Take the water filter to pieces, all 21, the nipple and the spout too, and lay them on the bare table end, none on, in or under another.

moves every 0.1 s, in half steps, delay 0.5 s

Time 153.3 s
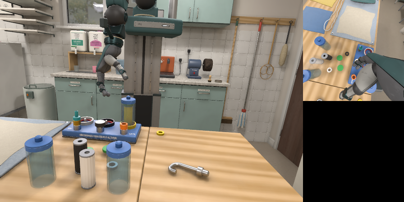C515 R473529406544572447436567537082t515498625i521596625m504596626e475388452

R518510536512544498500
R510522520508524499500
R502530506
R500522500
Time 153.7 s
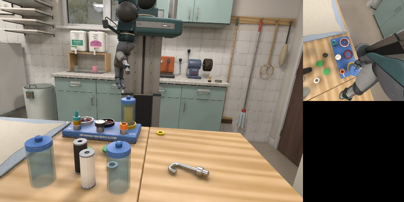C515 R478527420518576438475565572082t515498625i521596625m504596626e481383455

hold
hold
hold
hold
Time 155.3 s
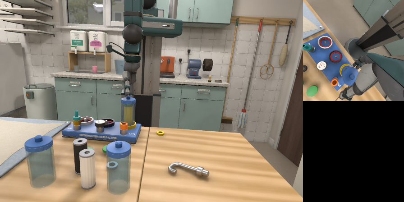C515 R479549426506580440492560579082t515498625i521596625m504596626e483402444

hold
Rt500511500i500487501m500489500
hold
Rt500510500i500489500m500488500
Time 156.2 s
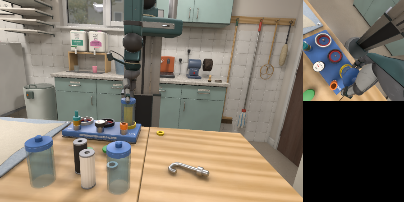C515 R479553426506580440492560580070t515504625i521589626m504589626e483406443

R492500496500432500500i500491500
R492500495498404501500
R493500492497390499500
R494498489498386501500
R496500489498384501500
R500500489498384501500t498512499
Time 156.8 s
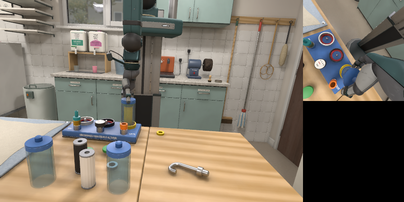C515 R479553425518580443476560577067t515507625i521588626m504589625e480406443

R502500489500384500500
R505500490500384500500
R506500493500386500500
R509500495500386500500
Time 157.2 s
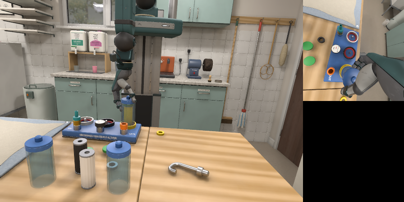C515 R479553425555580475428560534067t516506625i521588626m504589626e474406443

R509500497500384500500
R511500500500384500500
R511500502502386499500
R512500504502384499500
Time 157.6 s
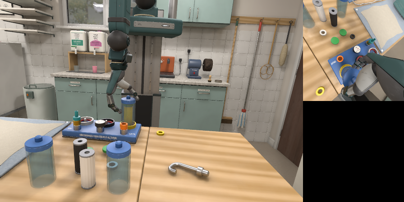C515 R479553424554580526428560466067t516506624i521588626m504589626e474408443

R509500507502384499500
R508500510502386499500
R506500511503386501500
R505500513503384501500
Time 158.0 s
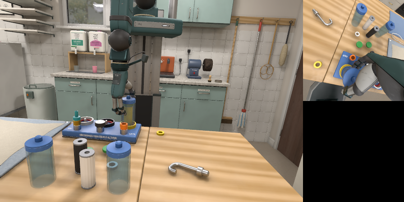C515 R480553424515580558480560422067t516507624i521588626m504589626e478409442

R503500514503384501500
R499500513503386501500
R496500512503394501500
R495500510503410501500
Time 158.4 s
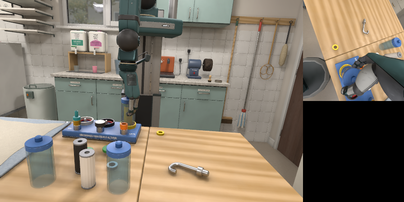C515 R481553425465580548547559435067t516507624i521589625m504589626e484409442

R494500507503438501500
R495500504502472499500
hold
hold
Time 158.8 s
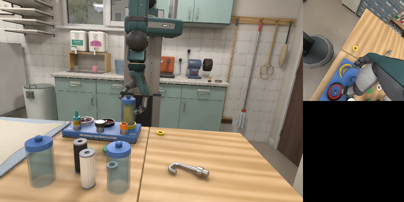C515 R481552425440580503580560493067t516507624i521589625m504590626e488407442

Rt499508500i500493500m501494499
Rt500503500i500498500m500498500
Rt500499500i500501500m500501500
R497500499500506500500t500497500i500503500m500503500
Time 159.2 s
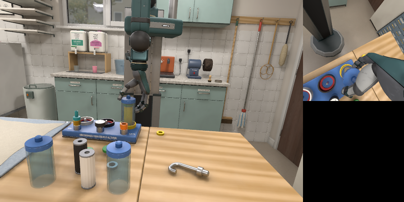C515 R480552426443580482576560524067t515507624i521589625m504590625e489407442

R499502498500528500500t500495500i500504500m500505500
R500502496500554500500t500491500i500507500m500507500
R499500492500584500500t500493500i500505500m500504500
R498500490500606500500i500501500m501500500
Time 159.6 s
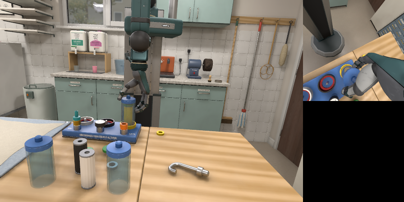C515 R480552426443580482576560524069t515507624i521590625m504591625e489407442

R498500490500614500500t501500500i500498500m500498500
R497498491500614500500
R495498491500614500500
R492500495500614500500
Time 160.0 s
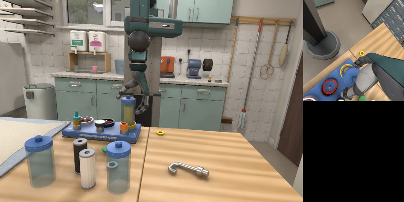C515 R480552425440580506580560493084t515498624i521598625m504597625e488408442

R490500495498616501500
R488500496498616501500
R489500500500614500500
R490500502500614500500
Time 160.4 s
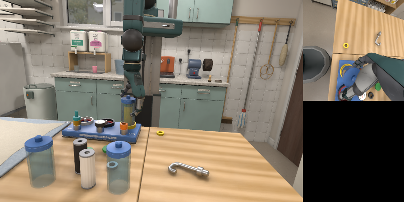C515 R480552425466580550546561435082t515498624i521595625m504595625e483409442

R491500503500614500500
R491500505500614500500
R493500509500614500500
R497500510500614500500
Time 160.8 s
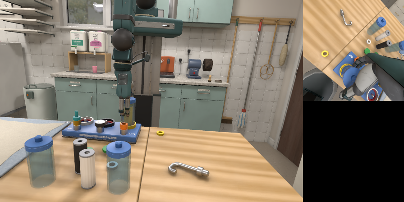C515 R480552425516580558479560423082t515498624i521595625m504595625e477408442

R500500511500616500500
R500500511500616500500
R502500510500614500500
R503500509500614500500
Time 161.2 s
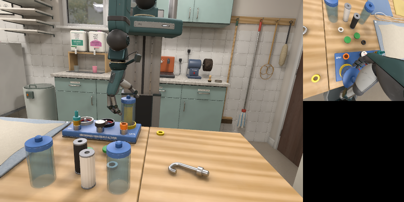C515 R479552425555580525427560467082t515498624i521595625m504595625e473407443

R505500509500614500500
R507500506500612500500
R508500505500598500500
R508500504500578500500
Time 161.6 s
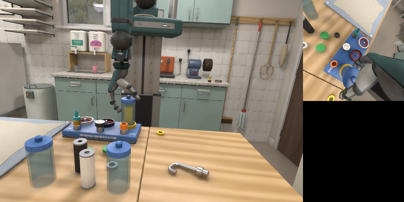C515 R479552425554580474428560535082t515498624i521595625m504595625e475406444

R503500501500546500500
hold
hold
hold
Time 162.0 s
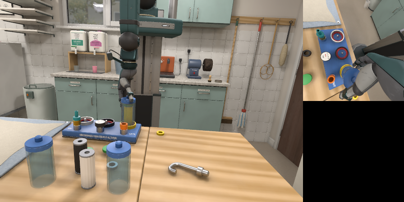C515 R479552425518580442476560576082t515498624i521595625m504595625e481405443

Rt500506500i500494500m500494500
Rt500512500i500488500m500488500
Rt500512500i500488500m500488500
Rt499500500i500501500m500501500
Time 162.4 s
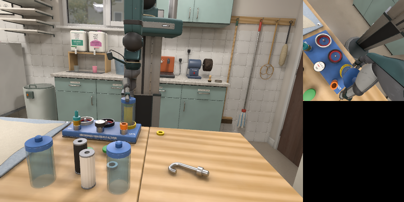C515 R479552425506580440492560579082t515498624i521595625m504595625e483405443

Rt500504500i500499500m501501499
Rt500507500i500497500m501499499
R500500500500496500500t500510500i500493500m500495500
R497500499500474500500t500511500i500491500m500494500
R495500498500446500500t500512500i500490500m500494500
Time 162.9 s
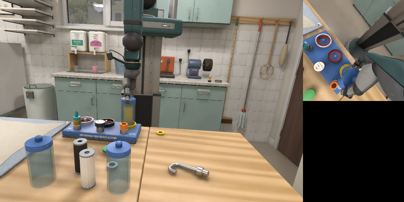C515 R479552426506580440492560579069t515505624i521589625m504589625e483405443

R492500496500416500500t500513500m500494500
R492500495500396500500
R493500492498388501500t499514499
R497500491497384499500
R498500490500384500500
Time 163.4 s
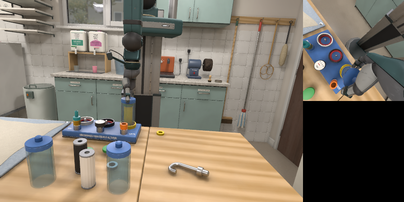C515 R479552425514580442481560578066t516507624i521588625m504589625e481405443

R501500491500384500500
R503500490498384501500
R505500492498384501500
R507500495500386500500
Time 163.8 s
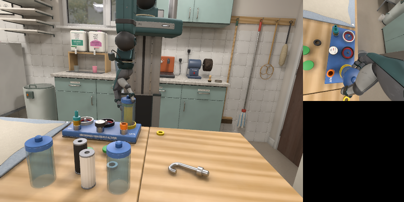C515 R479552425552580469432560542066t517507625i521587625m504588625e475406444

R509500497500386500500
R510500498500384500500
R511500500500384500500
R511500502502384499500t497513499i499490500m501494499
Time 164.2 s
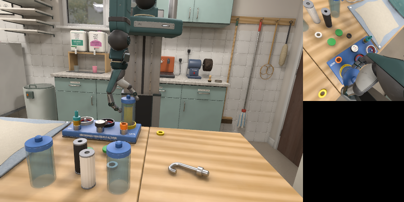C515 R479552424557580520425560474066t517507624i521587625m504588625e474407443

R510500505502384499500
R509500507502386499500
R508500510502386499500
R506500511502384499500
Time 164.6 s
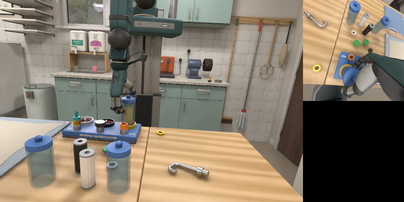C515 R480552424521580556472560425065t517507624i522588625m504588625e477408442

R502500512502384499500
R500500513502384499500
R499500513503388501500
R497500510502402499500
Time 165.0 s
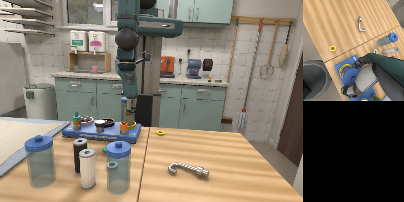C515 R481552425470580552539560430066t517508624i522588625m504589625e484408442

R495500508502422499500
R495500504502456499500
hold
R497502499500498500500
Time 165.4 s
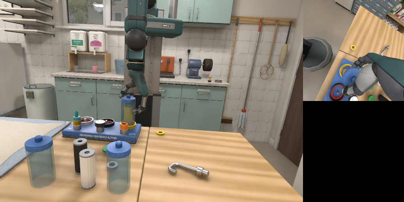C515 R480552425441580510579560485066t516508624i522588625m504589625e488407442

hold
hold
R497500499t500509500i500492500m501494500
Rt500503500i500497500m500498500
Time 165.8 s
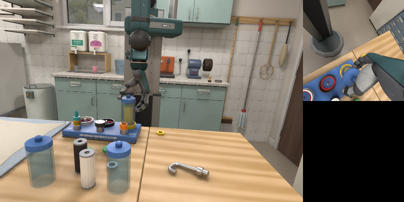C515 R480552426442580483576560523066t515508624i521588625m504590625e489406443

Rt500499500i500501500m500501500
R497502499500506500500t500497500i500503500m500503500
R499502496500528500500t500495500i500505500m500505500
R502500493500554500500t500490500i499508500m500508500
R502500493500584500500t500493500i499507500m500507500
R499500492498606501500i499502500m500501500
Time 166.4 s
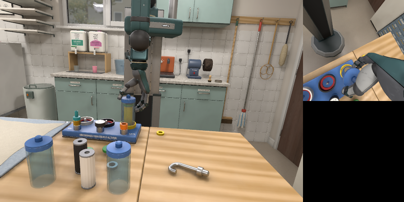C515 R480552426443580482576560524067t515507624i522589625m504590625e489406443

R497500491498612501500i500498500m500498500
R496500489500614500500m500497500
R495500491500616500500
R492500495500614500500
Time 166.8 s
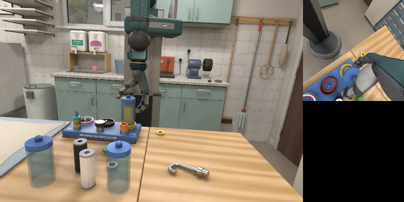C515 R480552425440580500580560501082t515500624i521597625m504597625e488407442

R490500495500614500500
R490500495500616500500
R489500500498614501500
R490500502498614501500
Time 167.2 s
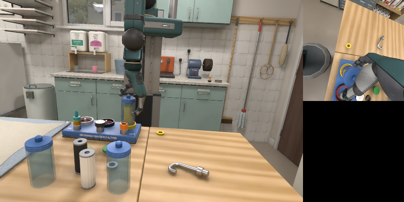C515 R480552425460580545553560440083t515498624i521596625m504596625e483408442

R491500505500614500500
R491500505500616500500
R493500509500616500500
R495500510500614500500
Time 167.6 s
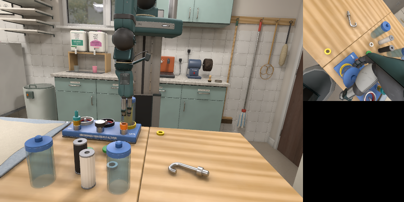C515 R480552425510580560487561421083t515498624i521596625m504596625e477408443

R498500511500614500500
R500500511500614500500
R503500509500614500500
R505500509500614500500
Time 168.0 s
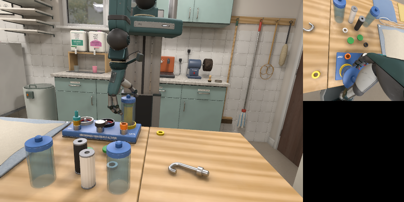C515 R479552425552580530431560460083t515498624i521596625m504596625e473406444

R505500509500616500500
R507500506500612500500
R507500506500598500500
R506500504500578500500
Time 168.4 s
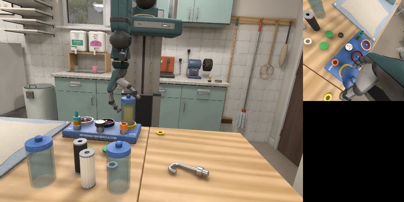C515 R479552425557580480425560527083t515498624i521596625m504596625e475405444

R503500501500544500500
R502500499502514499500
hold
R500500500500500500500
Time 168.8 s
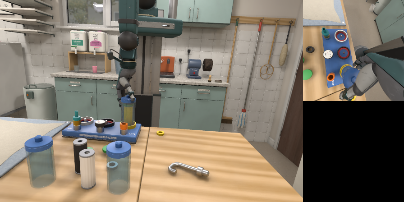C515 R479552425522580444470560574083t515498624i521596625m504596625e481405443

hold
hold
Rt501506500i500493500m500494500
Rt501513500i500487500m500487500
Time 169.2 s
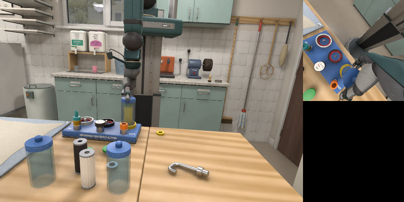C515 R479552426506580440492560580083t515498624i521596625m504596625e483405443

Rt500512500i500488500m500488500
Rt500500501i500499500m500501500
R499498498t500504500i500498500m500501500
Rt500508500i500496500m501500500
R499500498500496500500t500509500i500494501m500497500
R497500499500474500500t500509500i499491500m500494500
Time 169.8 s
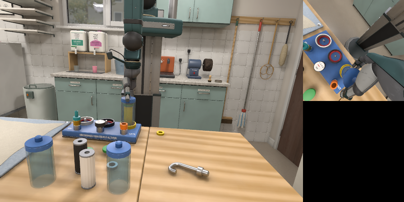C515 R479552426506580440492560580069t515505624i521589625m504588625e483405443

R495500498500446500500t500510500i499490500
R492500496500416500500t500511500
R491500493498396501500t500513499i500490500m501494499
R493500492497386499500
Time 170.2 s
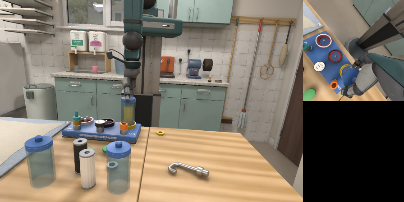C515 R479552425507580440491560580068t515506625i521589625m504590625e483405443

R497500491498384501500
R498500490500384500500
R500500489500386500500
R503500490498386501500t498513500m500496500
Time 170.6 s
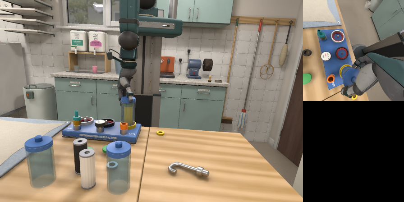C515 R479552425539580454449560561066t516506625i521588625m504588625e478405444

R505500492498384501500
R508500493500384500500
R509500497500384500500
R510500498500384500500
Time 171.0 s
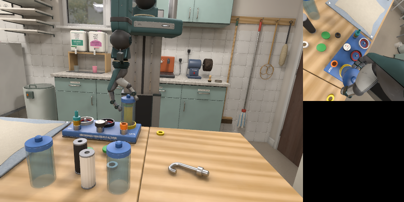C515 R479552425560580501420560500066t517506624i521588625m504588625e473406444

R511500500502386499500
R511500502502386499500t497513499m501495500
R511500507502384499500
R510500509502384499500
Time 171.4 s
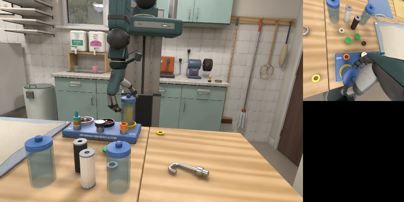C515 R480551424538580546449560438066t517507625i521588625m504588625e475407443

R508500510502386499500
R505500513502384499500
R503500514502384499500
R500502513503386501500
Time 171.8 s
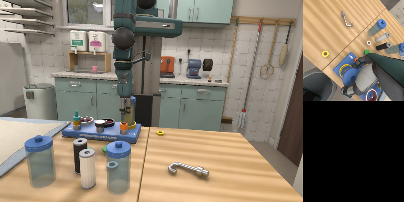C515 R480551424488580559515560421066t517507625i522588625m504588625e480408442

R499502513503388501500
R496500512503402501500
R495500508503422501500
R495502504502456499500
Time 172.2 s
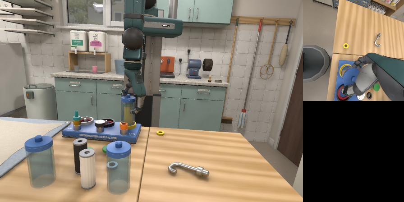C515 R481551425447580528570560461066t516508624i522589625m504589625e486407442

R496502501502486499500
hold
R497502499500500500500
hold
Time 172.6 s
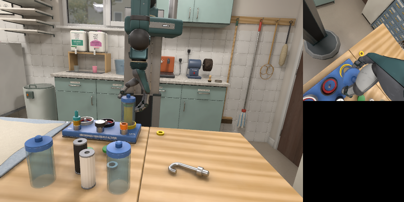C515 R480551426441580486578560518066t515508624i521589625m504589625e489405443

Rt500508500i500492500m500495500
R497500499t500503500i500497500m500498500
Rt500499500i500501500m500501500
Rt500497500i500503500m500503500
R497502499500506500500t500495500i500505500m500505500
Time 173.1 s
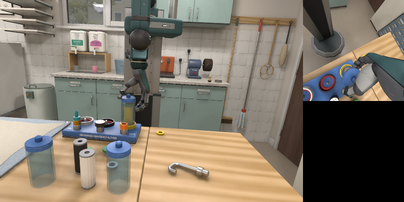C515 R480551426443580482576560524066t515508624i521589625m504589625e489406443

R499502498500528500500t500491500i500507500m500508500
R500500496500554500500t500493500i499506500m500507500
R502500493500584500500t500496500i499501500m500502500
R499500492500606500500m500498500
R496500489500612500500i500498500m500497500
R494500489500614500500t500501500
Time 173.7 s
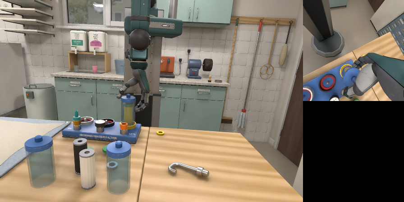C515 R480551426442580485577560521075t515503624i522594625m504594625e489406443

R495500491500616500500
R493500494498616501500
R490500495498614501500
R489500498500614500500
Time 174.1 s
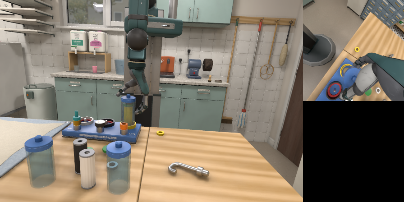C515 R480551425445580525573560468084t515497624i521596625m504597625e486407442

R489500500500614500500
R490500502500614500500
R491500503500614500500
R492500507498614501500
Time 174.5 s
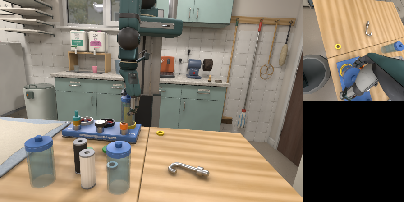C515 R480551425484580558522560423082t515498624i521596625m504596625e480408442

R495500508498616501500
R497500510500616500500
R497500510500614500500
R500500511500614500500
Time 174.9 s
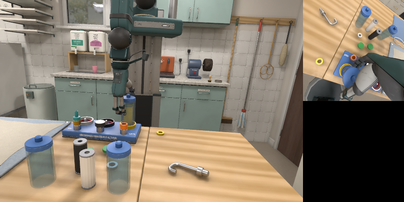C515 R480551425534580550455561434082t515498624i521596625m504596625e475407443

R502500510500614500500
R503500509500614500500
R505500509500616500500
R507500508500612500500
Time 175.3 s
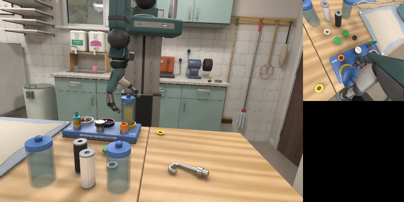C515 R479551425560580506420560492082t515498624i521596625m504596625e474405444

R508500505502598499500
R507500502502578499500
R503500501500544500500
R501500502500514500500
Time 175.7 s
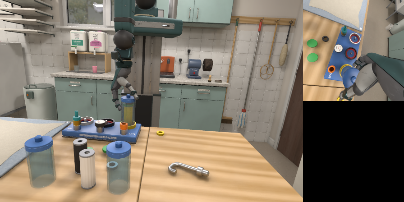C515 R479551425543580458443560556082t515498624i521596625m504596625e478404444

R498500501
hold
Rt500506500i500493500m500494500
Rt500512500i500487500m500488500
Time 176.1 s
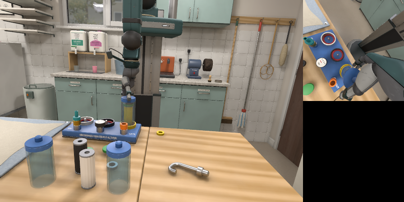C515 R479551425508580440490560579082t515498624i521596625m504596625e483404443

Rt500511500i500487500m500488500
Rt500502500i500499500m500498500
Rt500503500i500498500
Rt500507500i500496500
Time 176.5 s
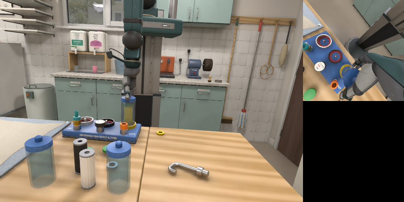C515 R479551426506580440492560579082t515499624i521595625m504596625e483404443

R500500500500496500500t500508500i500494500m500498499
R497500499500474500500t501511500i500491500m500495500
R495500498500446500500t500512500i500490500m500494500
R492500496498416501500t500513500i500489500
R493500492497396499500
